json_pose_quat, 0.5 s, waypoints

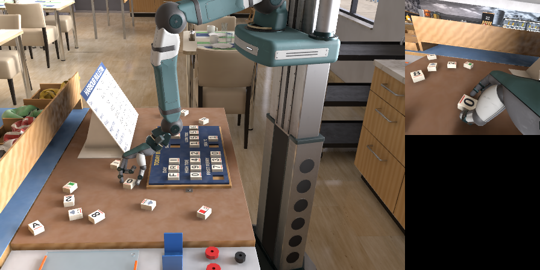R 560 98 820, 27 48 -83, 87 -49 0, 25, tips 15 19 124, 15 75 126, 6 44 74. Base. Camera 635 1239 1540, -25 -86 -44, -96 27 2
{"arm": {"position": [0.560, 0.098, 0.820], "rotation": [0.147, -0.826, -0.484, -0.249], "gripper": 0.025, "thumb": [0.015, 0.019, 0.124], "index": [0.015, 0.075, 0.126], "middle": [0.006, 0.044, 0.074]}, "base": [0.000, 0.000, 0.000]}

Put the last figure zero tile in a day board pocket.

{"arm": {"position": [0.560, 0.097, 0.821], "rotation": [0.146, -0.826, -0.484, -0.250], "gripper": 0.000, "thumb": [0.015, 0.029, 0.124], "index": [0.015, 0.066, 0.125]}}
